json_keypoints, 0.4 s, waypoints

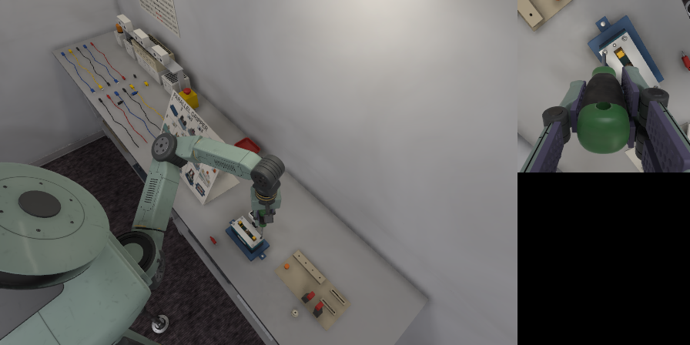R 590 -146 239, 0 0 -100, -75 66 0, 30. Base. Camera 232 -424 1094, 45 39 -81, 68 -73 3
{"arm": {"points": [590.0, -145.9, 359.2, 609.0, -162.3, 239.2, 571.1, -129.1, 239.2]}, "base": [0.0, 0.0, 0.000]}

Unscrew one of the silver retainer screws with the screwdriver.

{"arm": {"points": [589.5, -145.7, 359.4, 589.4, -156.1, 239.4, 589.7, -135.6, 239.4]}, "base": [-0.2, -0.3, 0.000]}
